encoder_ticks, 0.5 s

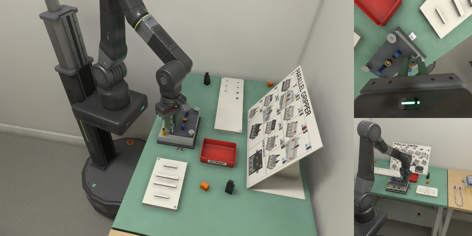R joints 9 25 101 0 55 -166, 444 -129 99, 0 0 -100, -40 -92 0, 23. Torso joints 430. Base. Camera 773 -735 774, -33 65 -68, 89 45 -1
2153,2328,3193,2048,2670,165,23,430,0,0,2048

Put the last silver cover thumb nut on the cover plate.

2150,2328,3194,2048,2669,167,1,430,0,0,2048
